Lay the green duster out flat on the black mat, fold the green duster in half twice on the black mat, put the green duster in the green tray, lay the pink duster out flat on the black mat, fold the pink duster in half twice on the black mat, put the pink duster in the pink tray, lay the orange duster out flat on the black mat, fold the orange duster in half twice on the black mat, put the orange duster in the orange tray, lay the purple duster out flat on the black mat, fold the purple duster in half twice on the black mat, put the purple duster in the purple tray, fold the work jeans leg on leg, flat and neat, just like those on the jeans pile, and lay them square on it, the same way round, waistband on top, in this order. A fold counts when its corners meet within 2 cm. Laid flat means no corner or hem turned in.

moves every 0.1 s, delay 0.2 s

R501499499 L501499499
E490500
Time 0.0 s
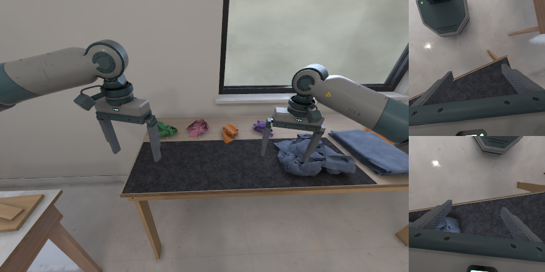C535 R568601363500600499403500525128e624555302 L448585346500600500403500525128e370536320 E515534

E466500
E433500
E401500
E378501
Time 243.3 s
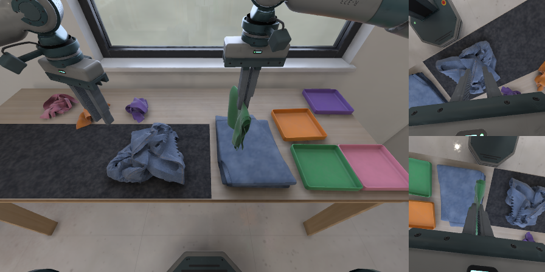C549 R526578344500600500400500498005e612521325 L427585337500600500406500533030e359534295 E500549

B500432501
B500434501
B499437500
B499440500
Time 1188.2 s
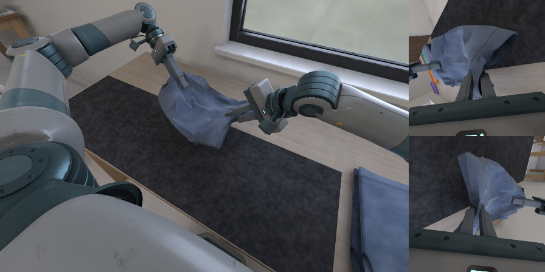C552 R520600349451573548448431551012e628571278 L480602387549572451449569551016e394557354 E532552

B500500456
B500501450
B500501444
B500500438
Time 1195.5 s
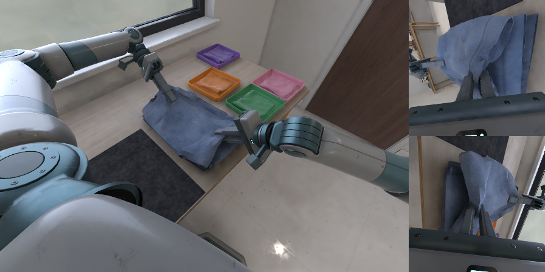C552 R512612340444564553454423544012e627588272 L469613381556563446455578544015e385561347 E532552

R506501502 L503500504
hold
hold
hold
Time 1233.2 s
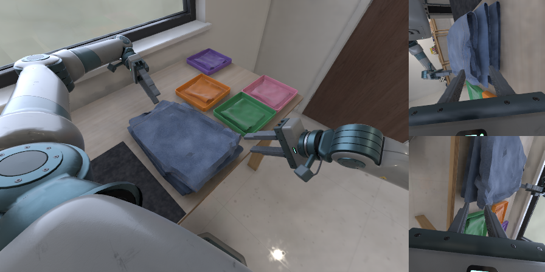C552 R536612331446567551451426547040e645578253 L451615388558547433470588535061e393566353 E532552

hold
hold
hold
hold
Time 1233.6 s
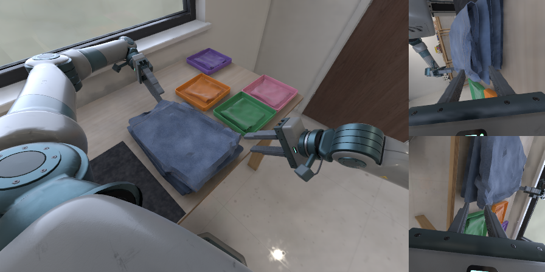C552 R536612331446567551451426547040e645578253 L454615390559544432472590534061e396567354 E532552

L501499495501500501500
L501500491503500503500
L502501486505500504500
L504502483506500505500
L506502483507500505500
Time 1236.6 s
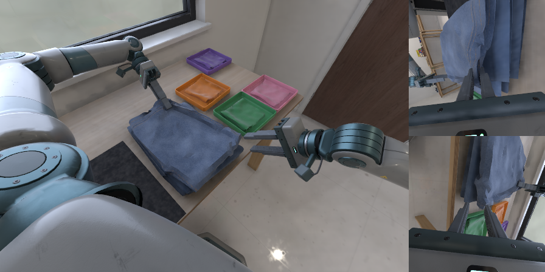C552 R536612331446567551451426547040e645578253 L464616374552559439462581545014e382562345 E532552

L500499499500500500494
L500498499500500500494
hold
hold
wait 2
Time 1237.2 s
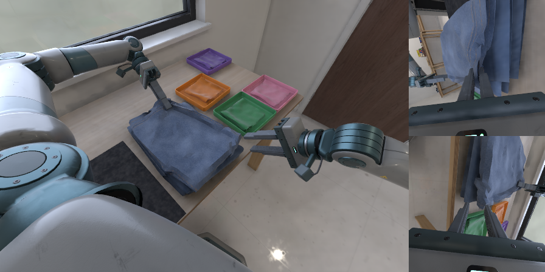C552 R536612331446567551451426547040e645578253 L464616374553559438462581545011e382562345 E532552

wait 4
L500496500
L500492501499500499500
L499487501498500498500
L499484501498500498500
L499482502497499497500
L499482504495499496500
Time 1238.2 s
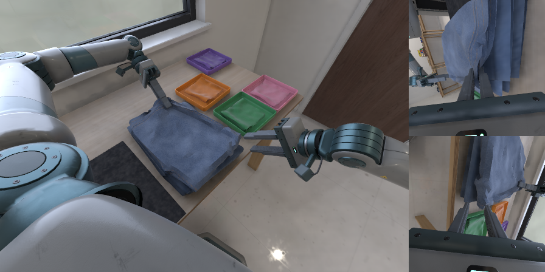C552 R536612331446567551451426547040e645578253 L463614374553557438463582544011e383561346 E532552

L499484504495500496500
L500487503495500496500
L500491502
hold
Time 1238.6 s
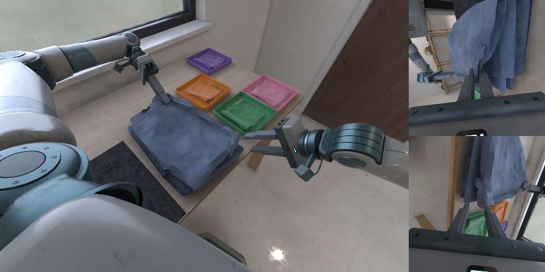C552 R536612331446567551451426547040e645578253 L463610376555553435466585540011e384562346 E532552

hold
hold
L500498499
hold
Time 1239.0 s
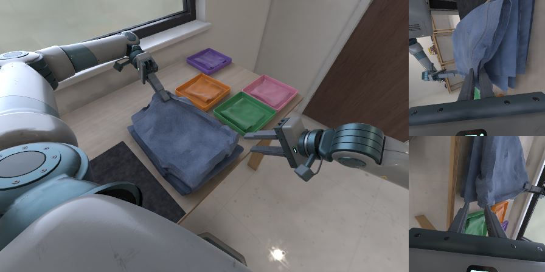C552 R536612331446567551451426547040e645578253 L463608376556550434467586538011e384562347 E532552

hold
L501500501
L501503503499500499500
L501507505e509502506
L500510505499500499500
L498512504498499498500
L496512501498499498500
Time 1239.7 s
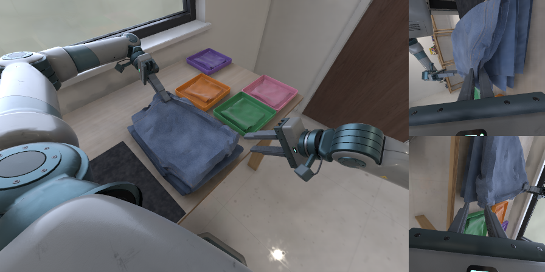C552 R536612331446567551451426547040e645578253 L463611377556549434468587537011e386563348 E532552

L495513499497499497500
L494513498497500497500
L495511497
L496507496
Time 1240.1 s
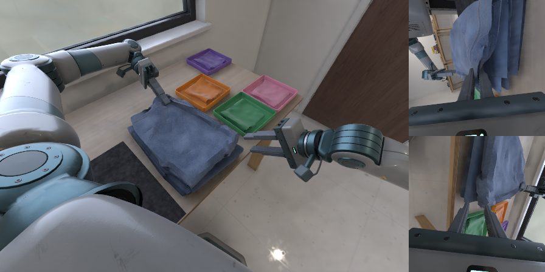C552 R536612331446567551451426547040e645578253 L462615378558546433470589535011e387565348 E532552

L497504496
hold
hold
hold
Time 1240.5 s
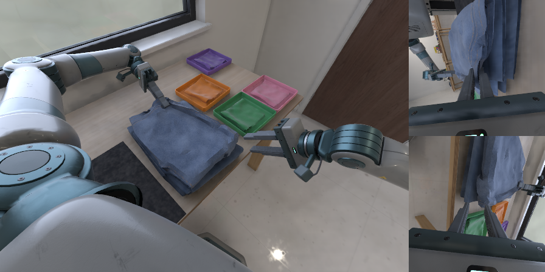C552 R536612331446567551451426547040e645578253 L461618377559544432471590534011e386566348 E532552

hold
L500499498499500500527
hold
hold
hold
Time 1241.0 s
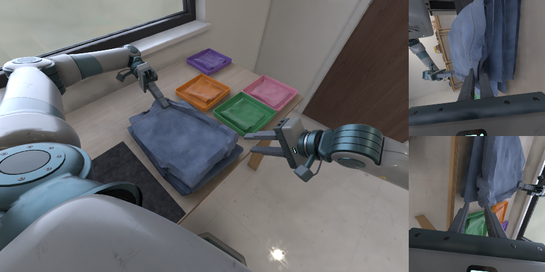C552 R536612331446567551451426547040e645578253 L461618377559544432471590533038e386566348 E532552

L501498499
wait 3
L498499502
L495499506
L491499510
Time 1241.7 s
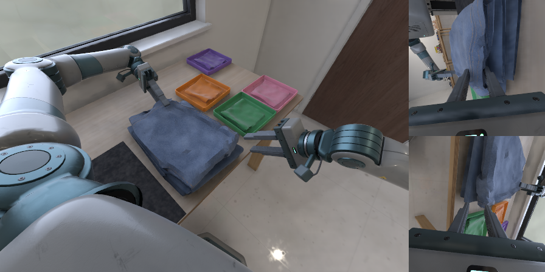C552 R536612331446567551451426547040e645578253 L461618377559544432471590533038e387566348 E532552

L488498513
L487498516501500501500
L487498517502500501500
L488498517503500502500
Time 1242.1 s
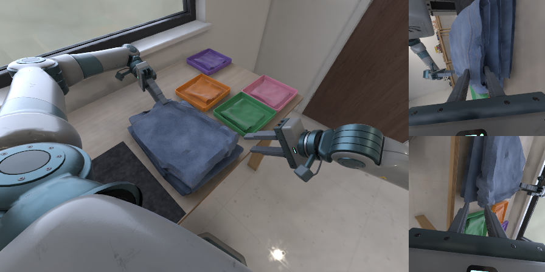C552 R536612331446567551451426547040e645578253 L458618381559544432471590533038e389567350 E532552

L487498516503500502500
L486496515504500504500
L485494515506501505500
L485489512509501507500
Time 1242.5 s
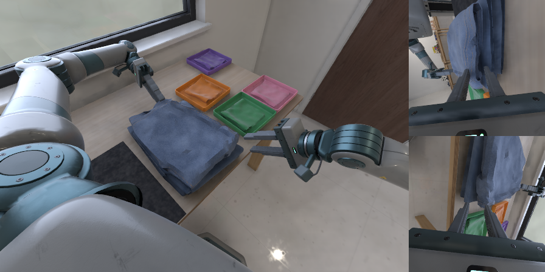C552 R536612331446567551451426547040e645578253 L454617386558546433470589535038e392567352 E532552

L487486509510500508500
L489483504511500509500
L491482500511500509500
L491481495510500509500
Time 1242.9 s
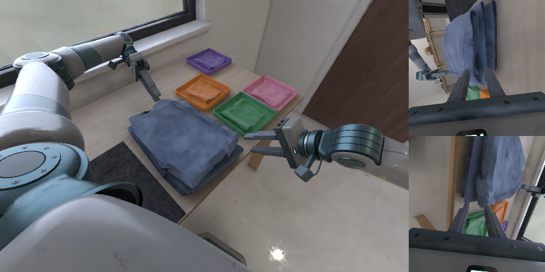C552 R536612331446567551451426547040e645578253 L449615391554556437464583543038e390563351 E532552

L491481491509500508500
L491482489509500507500
L491483488508500506500
L493485489506500505500
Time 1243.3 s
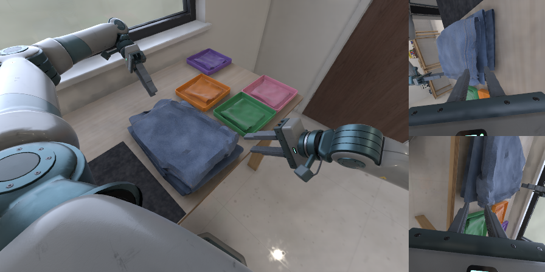C552 R536612331446567551451426547040e645578253 L446609389548568444456574551038e383558347 E532552

L495488491504500504500
hold
L499496496
L500498497
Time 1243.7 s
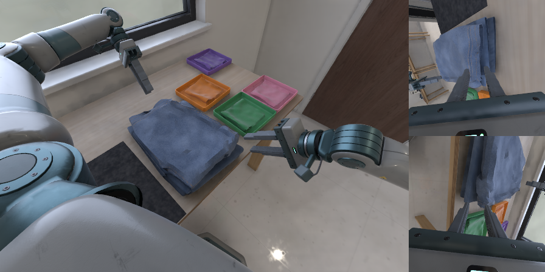C552 R536612331446567551451426547040e645578253 L444605387544574449452567556038e379555343 E532552

hold
hold
R497497496499500499460 L499498496501500500500
R493494494 L497498493
R488490491498500498500 L495498490501500501500
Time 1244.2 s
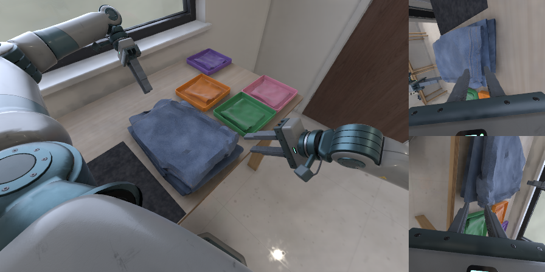C552 R536612331446567551451426547040e645578253 L444605386544574449452567556038e379555343 E532552

R484488489497500497500 L493498487502500502500
R481487488497500496500 L492498486
R480488487496500496500 L492498486502500502500
R478489486496500496500 L491498486502500501500
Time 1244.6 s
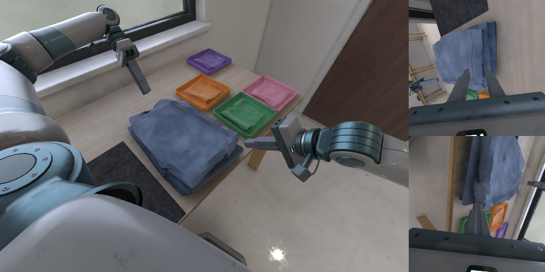C552 R532610329448570549450428548000e642575259 L442604383543576450451565557038e376554340 E532552

R478488486496500496500 L491497485502500501500
R477489487497500496500 L491497485502500502500
R477489489497500497500e481483529 L491497485502500502500
R480491491498500497500 L493497488
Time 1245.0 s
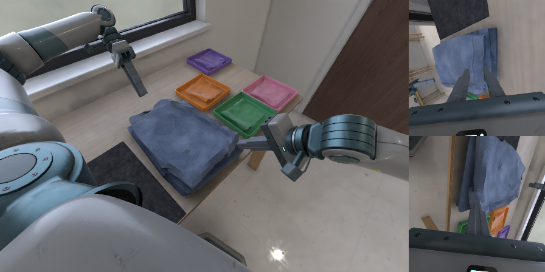C552 R525606325451574546447433551000e637571268 L439604379541577452450563559038e372553335 E532552

R485494494498500498500 L494497491
R491496495
hold
hold
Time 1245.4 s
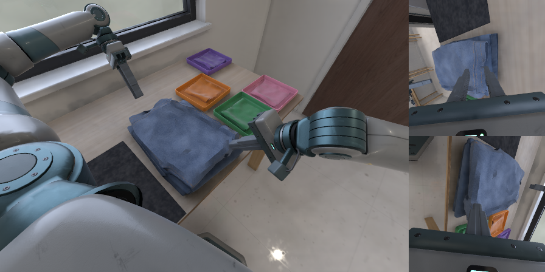C552 R519603323453577544445436553000e633566274 L437603376540579453449562560038e369552333 E532552

hold
R500499499
hold
hold
R499499499
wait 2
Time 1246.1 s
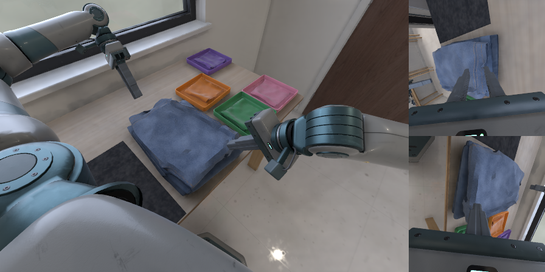C552 R519603323453577544445436553000e632566275 L437603376540579453449562560038e369552333 E532552

R500499499
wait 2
R498499500 L504498499501500501462
R496499501499500499500 L507498500
R493500502498500498500 L512499500502500501500
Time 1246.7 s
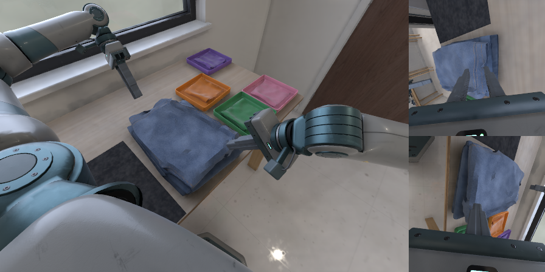C552 R518603323453577544445436553000e632566275 L437603376540579453449562560038e369552333 E532552

R491502503498500498500 L515500501502500501500
R491503503498500498500 L518500500502500502500
R491504503498500497500 L519501500502500502500e508499510
R492504503498500497500 L520502500503500502500
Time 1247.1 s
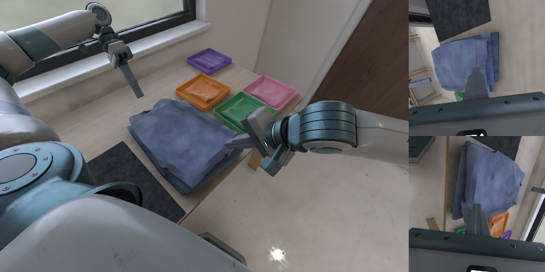C552 R516603324455579542443438554000e629565279 L440603376539580454448560561000e371553334 E532552

R492505503498500497500 L520502499
R490506504498500498500 L520502499502500502500
R490507505498500498500 L520502499502500502500
R492507504498500498500 L520503498502500502500
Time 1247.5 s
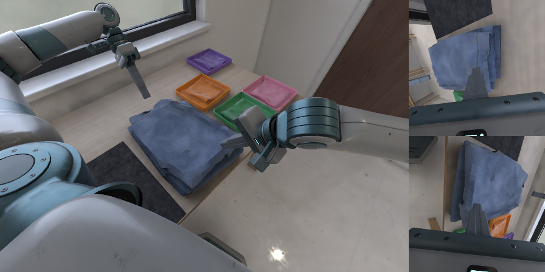C552 R513606325457581540442441556000e625565282 L447605376537582456447558562000e373553337 E532552

R494508503 L518503497502500501500
R496508502499500499500 L518504495502500501500
R497508501499500499500 L517505495502500501500
R498510500 L515509495502500501500
